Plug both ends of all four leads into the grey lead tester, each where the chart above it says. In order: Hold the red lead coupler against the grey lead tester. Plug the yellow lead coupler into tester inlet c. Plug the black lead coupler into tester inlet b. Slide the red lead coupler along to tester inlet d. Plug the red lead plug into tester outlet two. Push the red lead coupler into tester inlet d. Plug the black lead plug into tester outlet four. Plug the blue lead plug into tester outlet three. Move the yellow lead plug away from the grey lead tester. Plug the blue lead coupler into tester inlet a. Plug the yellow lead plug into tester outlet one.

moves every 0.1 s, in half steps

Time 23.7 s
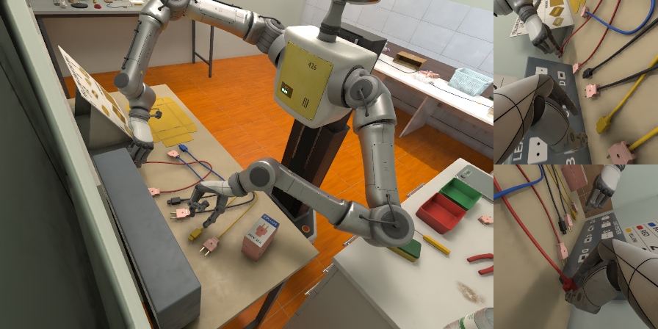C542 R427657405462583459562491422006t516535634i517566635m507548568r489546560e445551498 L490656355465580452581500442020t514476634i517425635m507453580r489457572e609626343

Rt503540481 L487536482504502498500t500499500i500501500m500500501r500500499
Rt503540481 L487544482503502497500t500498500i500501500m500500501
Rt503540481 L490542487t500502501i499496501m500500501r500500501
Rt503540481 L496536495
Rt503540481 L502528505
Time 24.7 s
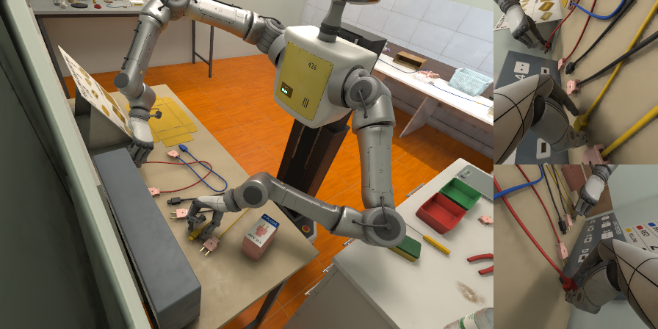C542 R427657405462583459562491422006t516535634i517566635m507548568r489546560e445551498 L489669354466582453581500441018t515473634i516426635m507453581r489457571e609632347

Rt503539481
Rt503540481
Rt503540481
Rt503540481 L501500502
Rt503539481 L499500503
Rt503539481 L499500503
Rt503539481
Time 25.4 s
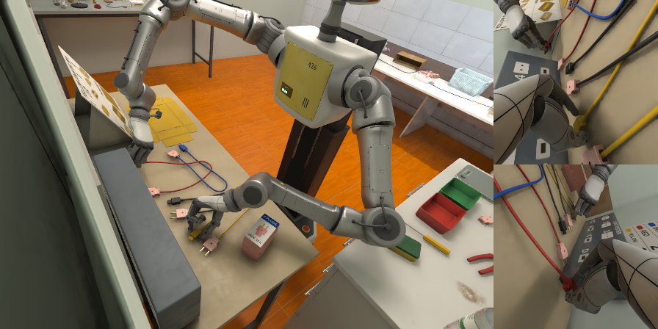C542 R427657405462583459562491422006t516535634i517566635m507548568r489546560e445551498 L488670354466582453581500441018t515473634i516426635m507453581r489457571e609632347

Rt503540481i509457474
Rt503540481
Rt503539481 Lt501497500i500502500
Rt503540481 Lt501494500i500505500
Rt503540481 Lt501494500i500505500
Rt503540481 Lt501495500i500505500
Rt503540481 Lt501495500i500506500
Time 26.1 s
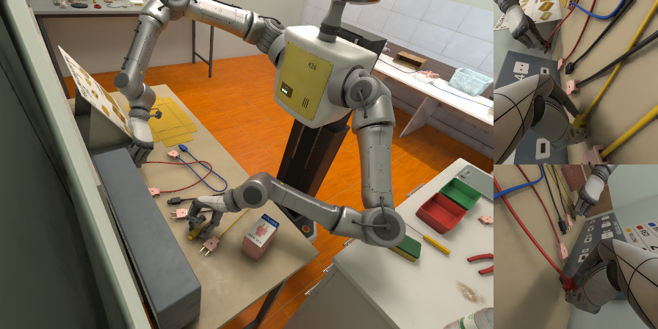C542 R427657405462583459562491422006t516535634i517566635m507548568r489546560e445551498 L488670354466582453581500441009t516468635i517431636m507453581r489457571e609632347

Rt503540481 Lt500500499i500506500
Rt503540481 Lt501491497i501509497m500500499r500500499
Rt503540481 Lt503474491i505524490m500500497r500500497
Rt503540481 Lt505459481i507536480m500500496
Rt503540481 Lt505457478i507539478r500500497
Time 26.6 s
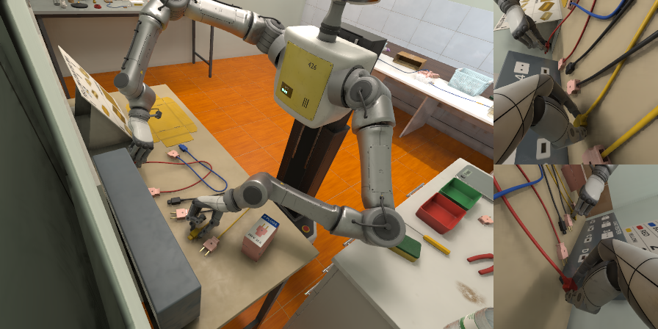C542 R427657405462583459562491422006t516535634i517566635m507548568r489546560e445551498 L488669354466581453581500441006t516466634i519434635m507453578r489457569e609632347

Rt503540481 Lt506457478i506540477m500500497r500500497
Rt503540481 Lt506458479m500500497r500500497
Rt503540481 L501496502t506459479m500500497r500500497
Rt503540481 L501486502t505459479m500500497r500499497
Rt503540481 L501472502500502500500t505458479m500500497r500499497
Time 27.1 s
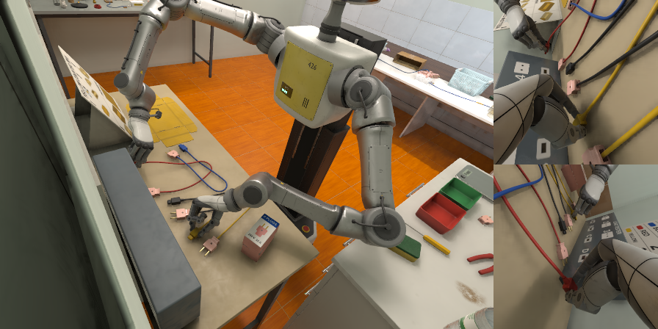C542 R427657405462583459562491422006t516535634i517566635m507548568r489546560e445551498 L488669354466582453581500441005t516465634i517434635m507453573r489456564e609632347

Rt503540481 L497454503t505459479m500500497r500499497
Rt503540481 L489440509500506500500t505459479m500500497
Rt503540481 L471438524500516500500t505459479m500500497r500499498
Rt503540481 L455446537502526499500t505459479m500499498
Rt503540481 L447464543502532499500t505459479m500499498r500498499
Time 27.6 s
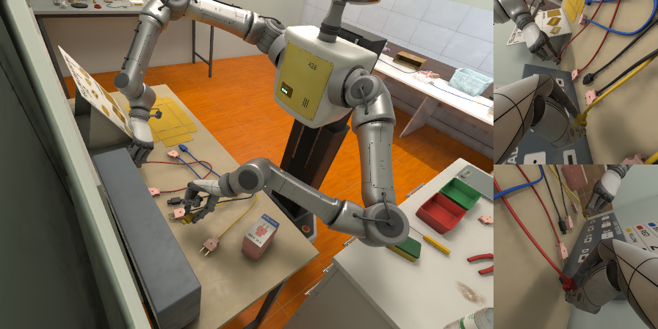C542 R427657405462583459562491422006t516535634i517566635m507548568r489546560e445551498 L482655358461582458573500432005t516465634i517434635m507453569r489455561e602622341

Rt503540481 L444484542500532500500t505459479m500499499
Rt503540481 L446506531500526500500t505459479
Rt503540481 L450520520503516501500t505459479
Rt503540481 L460520504503508501500t505459479
Rt503540481 L473514492t505459479
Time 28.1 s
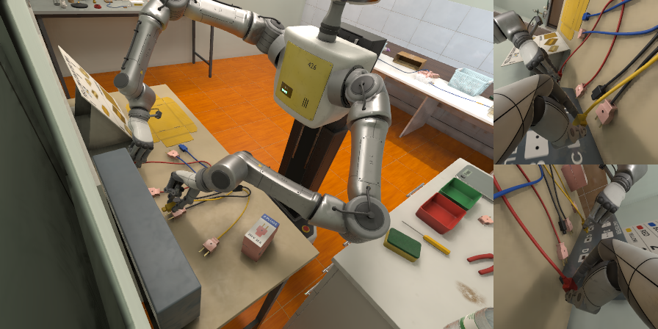C542 R427658405462583459562491422006t516535634i517566635m507548568r489546560e445551498 L468657365453582467559500419006t516465634i517434635m507452568r489453560e588619341

Rt503540481 L488506492t505459479
Rt503540481 L497500499t505459479
Rt503540481 Lt505459479
Rt503540481 Lt505459479
Rt503540481 Lt505459479
Rt503540481 Lt505459479
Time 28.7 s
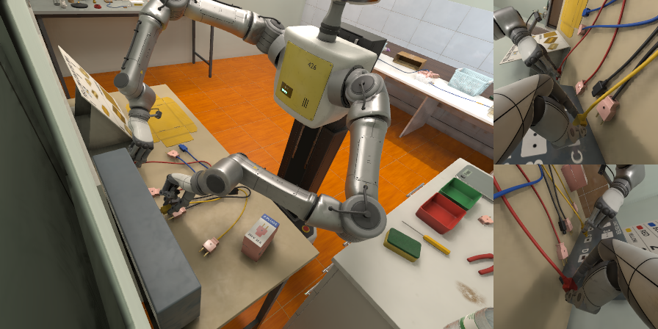C542 R427657405462583459562491422006t516535634i517566635m507548568r489546560e445551498 L466658364453582467558501419006t516465634i517434635m507452568r489453560e587619341

Rt503540481 L497498499t505459479
Rt503540481 L495498498502500499500t505459479
Rt503540481 L494498496t505459479
Rt503540481 L493498494502498499500t505459479
Rt503540481 L493498494t505459479
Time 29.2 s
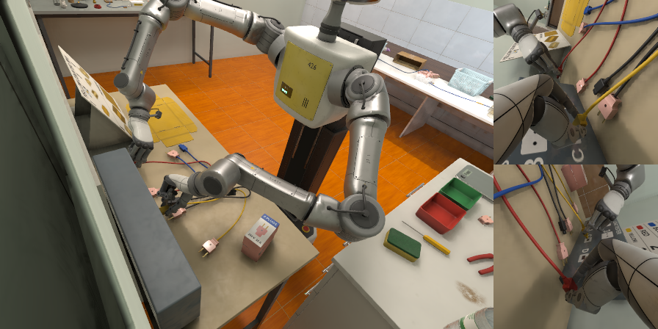C542 R427657405462583459562491422006t516535634i517566635m507548568r489546560e445551498 L464658363454583468559501419006t516465634i517434635m507452568r489453560e585618341

Rt503540481 L494496496t505459479
Rt503540481 L494496496t505459479
Rt503539481 L494498496t505459479
Rt503539481 L494498496t505459479
Rt503540481 L496498495t505459479
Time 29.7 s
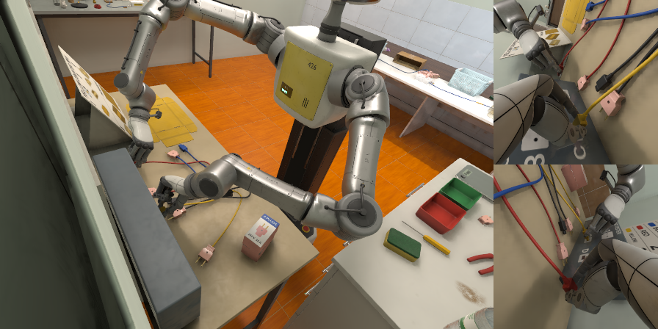C542 R427657405462583459562491422006t516535634i517566635m507548568r489546560e445551498 L462658361454583468559501419006t516465634i517434635m507452568r489453560e583618341

Rt503540481 L497498497t505459479
Rt503540481 Lt505459479
Rt503540481 Lt505459479
Rt503540481 Lt505459479
Rt503540481 Lt505459479
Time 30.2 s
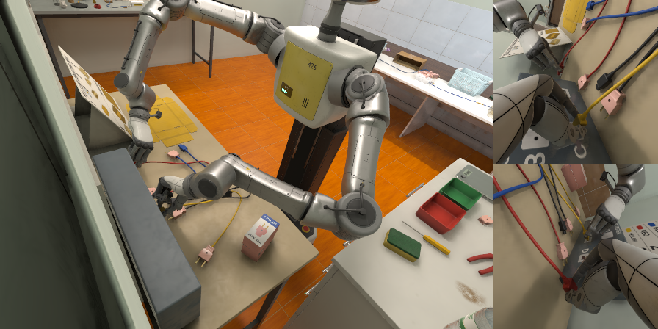C542 R427657405462583459562491422006t516535634i517566635m507548568r489546560e445551498 L462658361454583468559501419006t516464634i517433635m507452568r489453560e583617341

Rt503539481 L500498500t505459479
Rt503539481 L497498497t505459479
Rt503540481 L494500496t505459479
Rt503540481 L493500494t505459479
Rt503540481 L490500491t505459479
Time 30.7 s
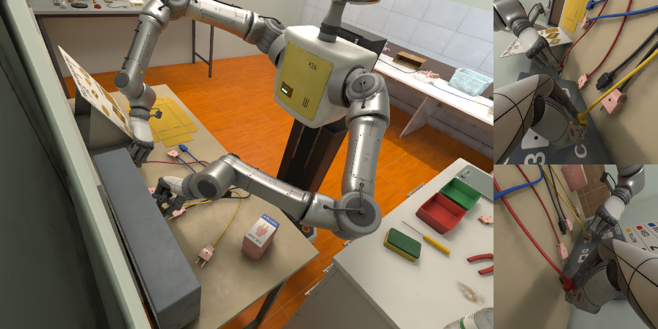C542 R427657405462583459562491422006t516535634i517566635m507548568r489546560e445551498 L461658361454583468559501419006t516464634i517433635m507452568r489453560e582617341

Rt503539481 L489500490t505459479
Rt503539481 L487500490t505459480
Rt503540481 L487502490t504460480
Rt503540481 Lt505459479
Rt503540481 L493500494t505459479
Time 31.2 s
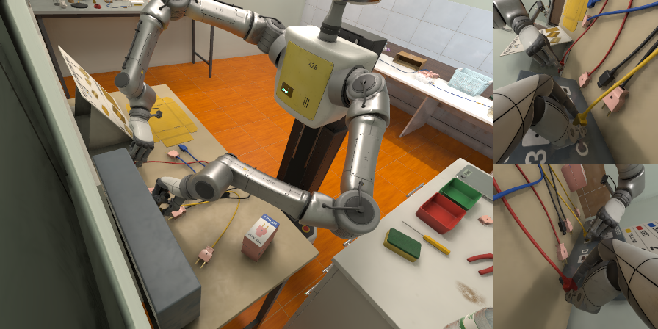C542 R427657405462583459563491422006t516535634i517566635m507548568r489546560e445551498 L460658360454583468559501419005t516464634i517433635m507452568r489453560e581617342

Rt503539481 L497500497t505459479
Rt503539481 L500500500t505459479
Rt503540481 L503498503t505459479
Rt503540481 L503498503t505459479
Rt503539481 L503498503t505459479
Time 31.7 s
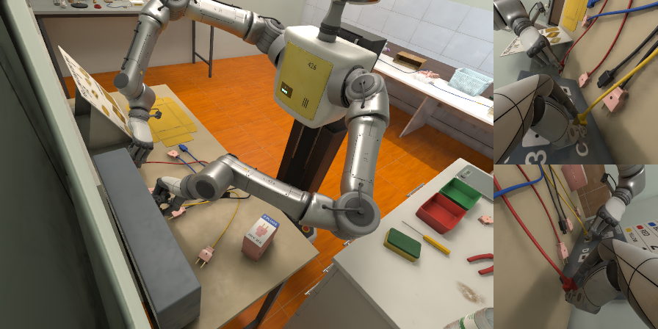C542 R427658405462583459562491422006t516535634i517566635m507548568r489546560e445551498 L460658360454583468559501419005t516464634i517433635m507452568r489453560e582617341

Rt503539481 Lt505459479
Rt503539481 Lt505459479
Rt503540481 Lt505459479
Rt503540481 Lt505459479
Rt503539481 Lt503470487i505530486
Rt503539481 Lt501491497i502509497
Rt503539481 Lt500501500i499500500
Rt503540481 Li499500500
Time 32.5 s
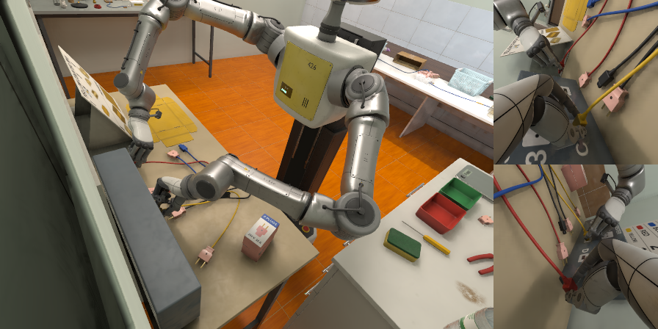C542 R427657405462583459562491422006t516535634i517566635m507548568r489546560e445551498 L460658360454583468559501419007t516465634i518432636m507452568r489453560e582617341

Rt503540481 Lt500501500i499500500
Rt503539481 Li500500499
Rt503539481 Lt500502499i500498499
Rt503539481 Lt499508500i500493500m500500502r500502504
Rt503540481 Lt498510500i500489500m500501508r500501505
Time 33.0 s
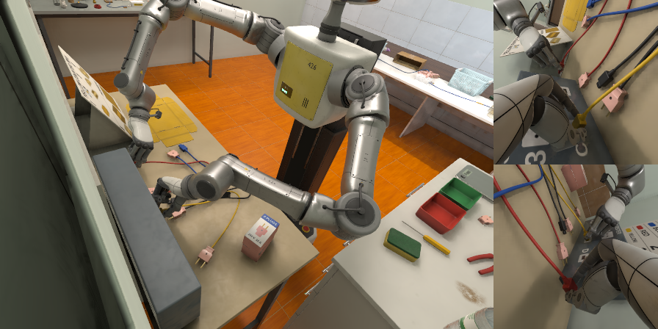C542 R427657405462583459562491422006t516535634i517566635m507548568r489546560e445551498 L461658360454583468559501419013t515469633i517428635m507452568r489454561e582617341

Rt503540481 Li500492500m500501509r500501506
Rt503539481 Li500498500m500501508r500501506
Rt503539481 Lm500500505r500501505
Rt503539481 L502494504r500502504
Rt503539481 L505480506r500501502
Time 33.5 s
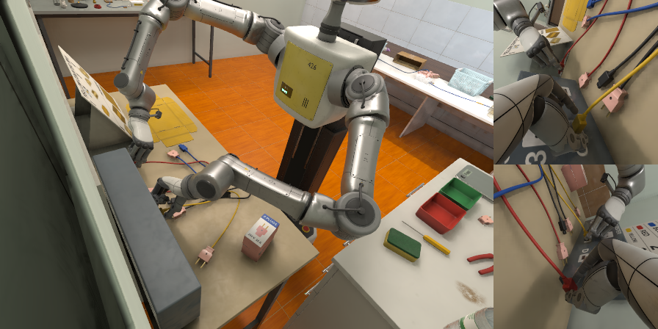C542 R427657405462583459562491422006t516535634i517566635m507548568r489546560e445551498 L461658360454583468559501419024t514477634i517422635m507453579r489456570e582617341

Rt503539481 L512464512500502500500
Rt503539481 L523458527500508500500
Rt503539481 L531462541498514501500e511486491
Rt503539481 L531480554498524501500e508494494
Rt503539481 L527502560498530501500e505496498
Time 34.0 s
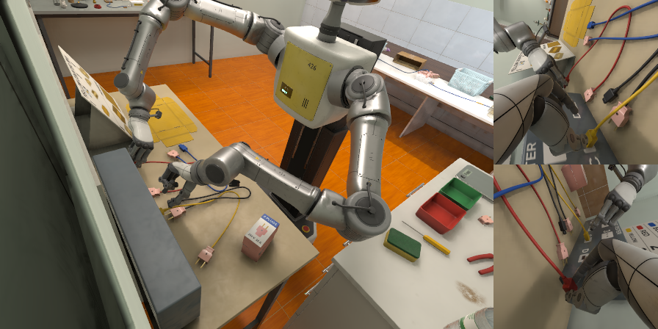C542 R427657405462583459562491422006t516535634i517566635m507548568r489546560e445551498 L466649367451582471552501415024t514477634i517422635m507453580r489457571e586614339

Rt503539481 L522512560498528501500
Rt503539481 L520514555498524501500
Rt503539481 L517514543500518500500
Rt503539481 L513512529500510500500
Rt503539481 L506506515
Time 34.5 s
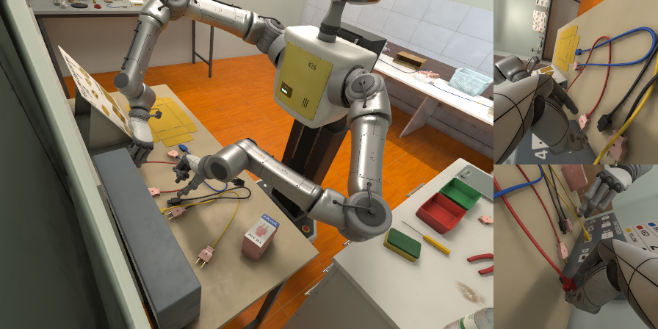C542 R427657405462583459562491422006t516535634i517566635m507548568r489546560e445551498 L471653381445581481533500405024t514477634i517422635m507453580r489457571e586614339

Rt503539481 L502502505500502500500
Rt503539481
Rt503539481
Rt503539481 L503500501t500499500i499502500
Rt503539481 L505514502502500499500i500501500
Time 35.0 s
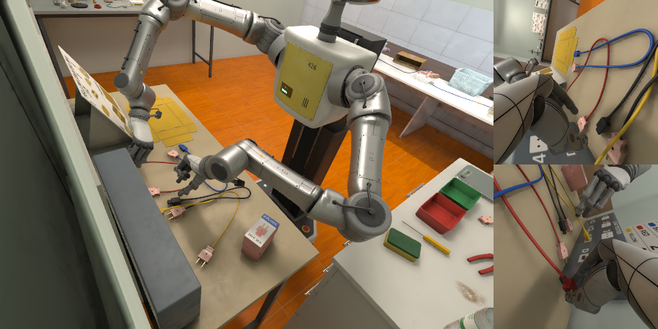C542 R427657405462583459562491422006t516535634i517566635m507548568r489546560e445551498 L471654382445581481532500405023t514477634i516422635m507453580r489457571e586614339

Rt503539481 L507532501t501489499i501512498m500500499r500500499
Rt503539481 L507546501501502497500t500500501i500502500m500500501r500500501
Rt503539481 L506550504501502497500t500501500
Rt503539481 L503544503t499502501r500500501
Rt503539481 L501534502
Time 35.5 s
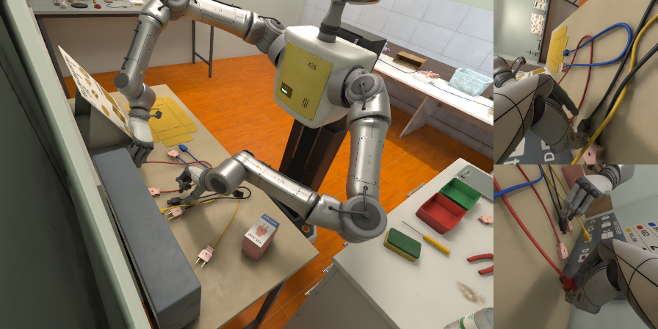C542 R427657405462583459562491422006t516535634i517566635m507548568r489546560e445551498 L472666382446582483531501405019t514475634i516425635m507453580r489457572e588620341

Rt503539481 L496524502t500499500
Rt503539481 L491520500
Rt503539481 L483520497t500498500
Rt503539481 L480520494
Rt503539481 L487520495
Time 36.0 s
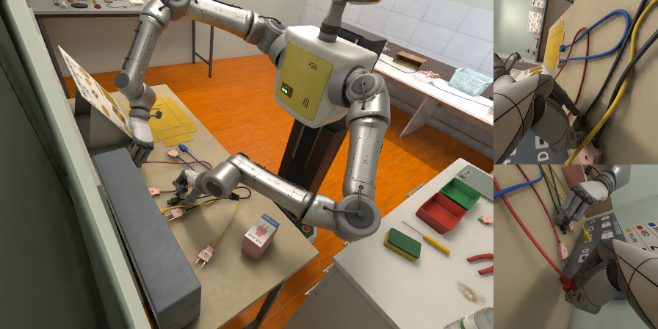C542 R426658405462583459562491422006t516535634i517566635m507548568r489546560e445551498 L469670381446582482531500405018t515473634i516425635m507453581r489457572e585621343

Rt503539481
Rt503539481
Rt503539481 Lt500501500
Rt503539481
Rt503539481
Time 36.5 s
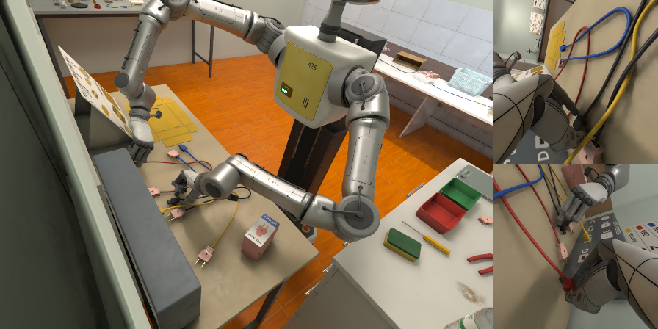C542 R427657405462583459562491422006t516535634i517566635m507548568r489546560e445551498 L469669381446582483531501405018t515474634i516425635m507453580r489457572e585621343

Rt503539481
Rt503539481
Rt503539481 Lt501497500i500503500
Rt503539481 Lt501495500i500505500
Rt503539481 Lt501495500i500505500
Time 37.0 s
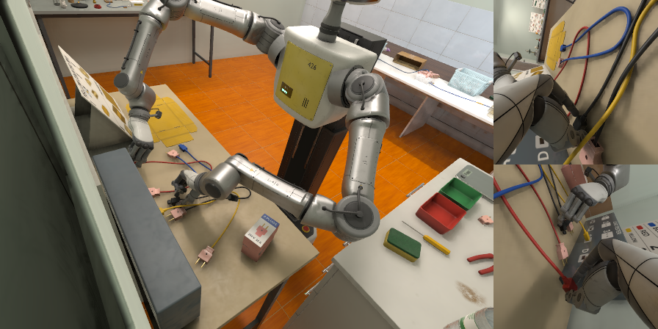C542 R427657405462583459562491422006t516535634i517566635m507548568r489546560e445551498 L469669381446582483531501405013t515470634i516428636m507453580r489457572e585621343

Rt503539481 Lt501496500i500505500
Rt503539481 Lt500496500i500505500
Rt503539481 Lt500496500i500505500
Rt503539481 Lt500501500i500501500
Rt503539481 Lt501486496i502515495m500500498r500500498
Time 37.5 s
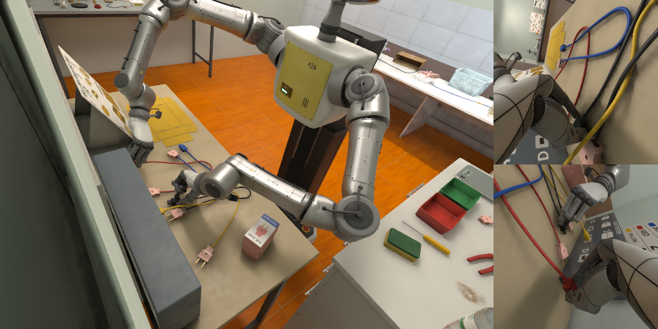C542 R427657405462583459562491422006t516535634i517566635m507548568r489546560e445551498 L469669381446582483531501405009t516468635i516432636m507453580r489457572e585621343

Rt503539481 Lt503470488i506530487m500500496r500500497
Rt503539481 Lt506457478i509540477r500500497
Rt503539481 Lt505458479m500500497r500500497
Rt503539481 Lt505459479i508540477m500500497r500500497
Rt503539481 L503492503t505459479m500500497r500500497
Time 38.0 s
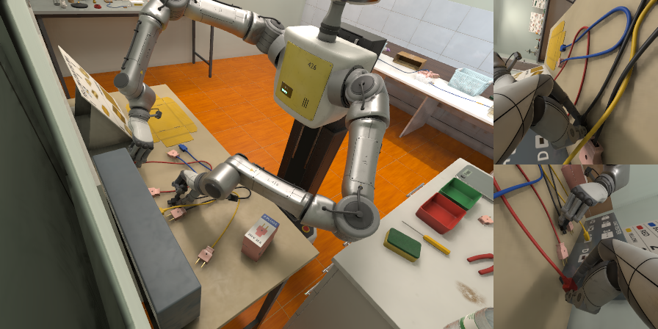C542 R427657405462583459562491422006t516535634i517566635m507548568r489546560e445551498 L469669381446582483531501405005t516465634i517434635m507453576r489456567e585621343

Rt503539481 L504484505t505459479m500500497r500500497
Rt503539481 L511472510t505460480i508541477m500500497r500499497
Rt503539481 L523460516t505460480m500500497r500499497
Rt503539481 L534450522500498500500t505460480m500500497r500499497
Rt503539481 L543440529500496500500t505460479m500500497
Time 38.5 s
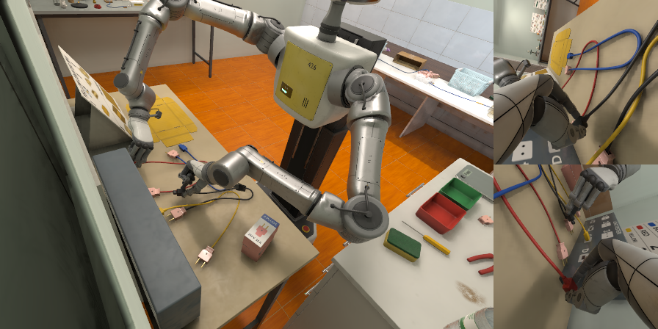C542 R427657405462583459562491422006t516535634i517566635m507548568r489546560e445551498 L474659385446582482532501405005t516465634i517434635m507452570r489455562e588619341

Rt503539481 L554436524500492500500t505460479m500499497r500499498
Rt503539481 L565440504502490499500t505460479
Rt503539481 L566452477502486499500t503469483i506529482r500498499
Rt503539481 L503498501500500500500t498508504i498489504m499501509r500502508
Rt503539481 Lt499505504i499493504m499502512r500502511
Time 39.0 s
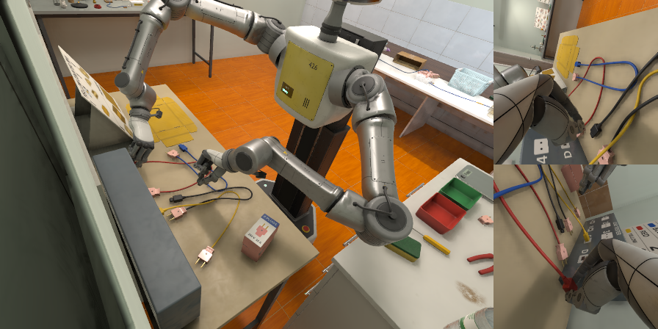C542 R427657405462583459562491422006t516535634i517566635m507548568r489546560e445551498 L484651386447582480536501407000t518457632i518442633m507453573r489456565e597614338

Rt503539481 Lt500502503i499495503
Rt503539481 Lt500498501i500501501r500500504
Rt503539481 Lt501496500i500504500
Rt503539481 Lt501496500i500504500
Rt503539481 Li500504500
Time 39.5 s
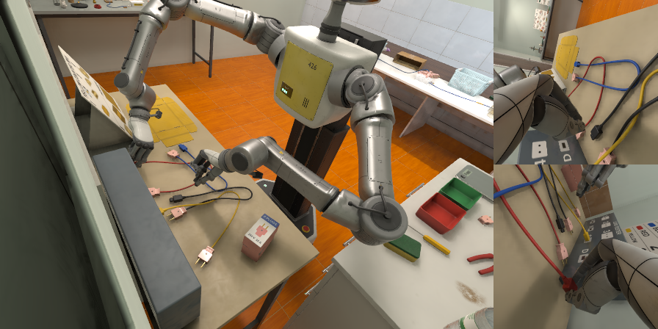C542 R427657405462583459562491422006t516535634i517566635m507548568r489546560e445551498 L483651386447582480536501407000t517456634i518442636m506454580r489456571e596615338

Rt503539481 Lt501487495i502513495m500499499r500500499
Rt503539481 L492500501t501490496i502510496
Rt503539481 L480504500t499503499i500497499
Rt503539481 L471506498498500501500t497517500i499483500m500500501r500500501
Rt503539481 L463506495t496522500i498479500
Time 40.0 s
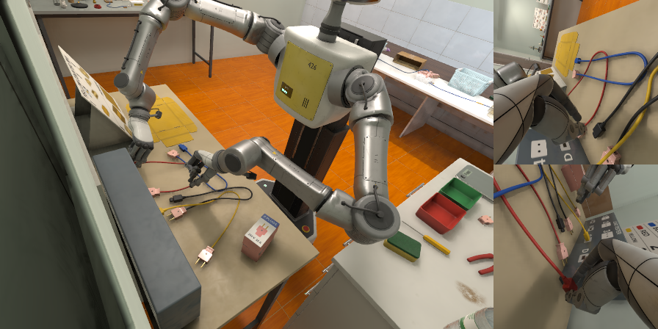C542 R427657405462583459562491422006t516535634i517566635m507548568r489546560e445551498 L478652385447582480536500407004t516464634i517434635m506453580r489456571e592616339

Rt503539481 L463506495498498501500
Rt503539481 L471506498
Rt503539481 L482504499
Rt503539481
Rt503539481
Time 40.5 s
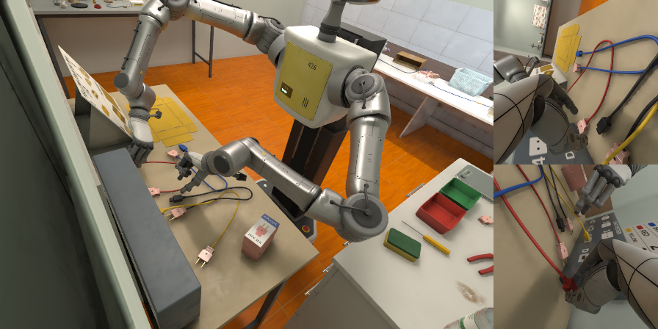C542 R427657405462583459562491422006t516535634i517566635m507548568r489546560e445551498 L472653384447582479537500407024t514477634i516422635m506453580r489456571e586617340

Rt503539481
Rt503539481
Rt503539481
Rt503539481 L500506500
Rt503539481 L497520499
Rt503539481 L493536499500502500500
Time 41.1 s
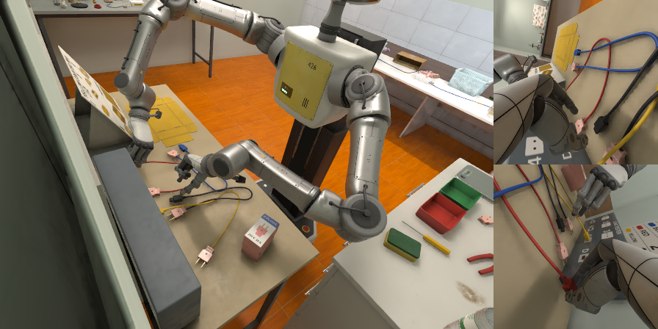C542 R427657405462583459562491422006t516535634i517566635m507548568r489546560e445551498 L471657384447582479537500407024t514477634i516422635m506453580r489456571e586618341

Rt503539481 L490546498
Rt503539481 L492546497500502500500
Rt503539481 L497540499
Rt503539481 L501532502
Rt503539481 L503526501500500500500
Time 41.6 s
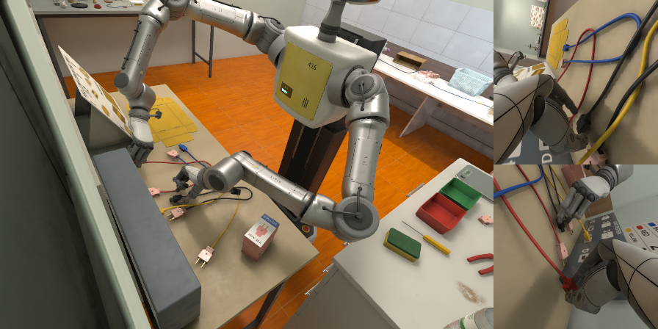C542 R427657405462583459562491422006t516535634i517566635m507548568r489546560e445551498 L470668383447582480536500407024t514477634i516422635m506453580r489456571e586623343

Rt503539481 L503516501
Rt503539481 L501504502
Rt503539481
Rt503539481
Rt503539481
